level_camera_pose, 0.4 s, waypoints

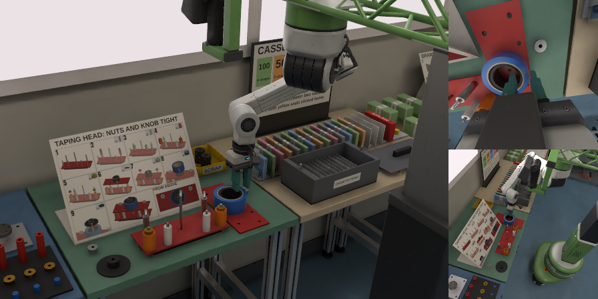R 83 860 1438, 0 100 0, 85 0 53, 30. Base. Camera 931, 2 46 89, 100 -4 0
R521715610500600500585500553030 B500500500

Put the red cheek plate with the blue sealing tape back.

R521720609
